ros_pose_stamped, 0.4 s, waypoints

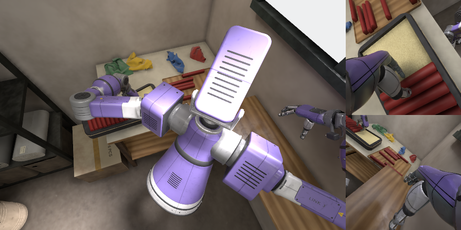R 331 -270 372, 0 0 -100, 47 88 0, 96, tips 15 -12 123, 21 106 124, 4 106 125, -13 107 122. L 99 522 90, -43 21 -88, -79 37 48, 19, tips 16 -23 124, 15 -70 125, 6 -43 74, -10 -40 66. Base. Camera -229 -63 1006, 41 30 -86, 60 -80 0
right_pose: {position: {x: 0.3305, y: -0.2703, z: 0.3724}, orientation: {x: -0.240, y: -0.971, z: 0.001, w: 0.002}}
right_gripper: {position: 0.0960}
right_thumb: {thumb_x: 0.0150, thumb_y: -0.0120, thumb_z: 0.1231}
right_index: {index_x: 0.0211, index_y: 0.1057, index_z: 0.1242}
right_middle: {middle_x: 0.0040, middle_y: 0.1062, middle_z: 0.1253}
right_ring: {ring_x: -0.0125, ring_y: 0.1067, ring_z: 0.1216}
left_pose: {position: {x: 0.0991, y: 0.5223, z: 0.0900}, orientation: {x: 0.519, y: -0.818, z: -0.210, w: 0.131}}
left_gripper: {position: 0.0186}
left_thumb: {thumb_x: 0.0155, thumb_y: -0.0233, thumb_z: 0.1245}
left_index: {index_x: 0.0153, index_y: -0.0703, index_z: 0.1250}
left_middle: {middle_x: 0.0062, middle_y: -0.0434, middle_z: 0.0738}
left_ring: {ring_x: -0.0099, ring_y: -0.0405, ring_z: 0.0660}
base: {forward: 0.0000, left: 0.0000, turn_left: 0.000}

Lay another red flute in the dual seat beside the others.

left_pose: {position: {x: 0.1270, y: 0.5089, z: 0.1133}, orientation: {x: 0.542, y: -0.806, z: -0.199, w: 0.131}}
left_gripper: {position: 0.0185}
left_thumb: {thumb_x: 0.0157, thumb_y: -0.0234, thumb_z: 0.1245}
left_index: {index_x: 0.0152, index_y: -0.0702, index_z: 0.1250}
left_middle: {middle_x: 0.0061, middle_y: -0.0434, middle_z: 0.0740}
left_ring: {ring_x: -0.0099, ring_y: -0.0405, ring_z: 0.0655}
base: {forward: -0.0002, left: 0.0000, turn_left: 0.000}
